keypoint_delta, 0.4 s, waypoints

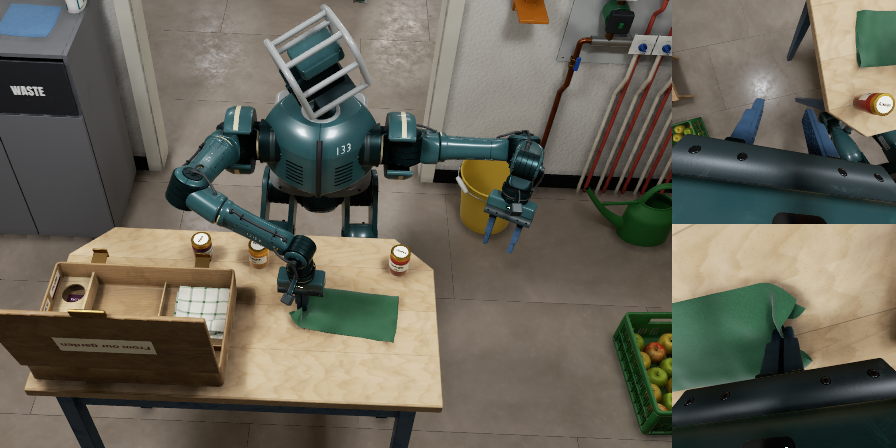R -35 1573 1101, 2 100 -1, -99 2 12, 3. L 435 1405 1176, -17 93 -34, -90 0 45, 50. Base. Camera 1586, 2 75 66, 100 -3 0

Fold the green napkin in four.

R505483496492501505501500504 L500500500 B500500500
